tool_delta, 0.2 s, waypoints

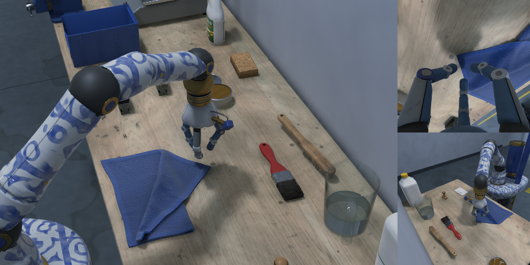R -31 998 1181, 0 100 -1, -95 -1 -32, 30, tips 0 -23 146, 20 11 147, -20 11 146. Camera 1074, -2 63 78, 100 4 0

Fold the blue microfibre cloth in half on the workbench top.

R501499512501500500501t500499501i500500500m500501500
